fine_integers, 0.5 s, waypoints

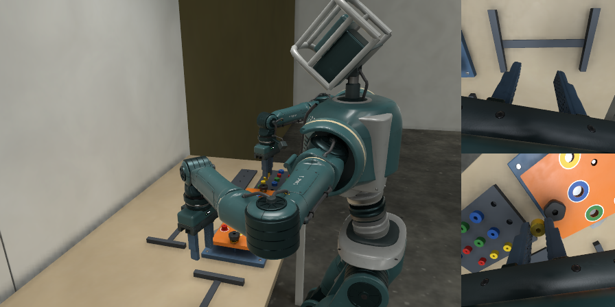R 364 -238 127, 0 0 -100, 23 97 0, 19. L 304 366 167, 0 0 -100, 12 99 0, 47. Base. Camera -129 1049 699, 42 -84 -34, -90 -44 -4
36354,-23769,12670,-3602,-31193,-4,1889,30426,36579,16656,1815,31330,-69,4667,0,0,0

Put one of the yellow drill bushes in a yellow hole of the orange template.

34297,-4011,13812,-6713,-30634,55,850,30423,36574,16662,1816,31326,-76,4667,13,-1,1
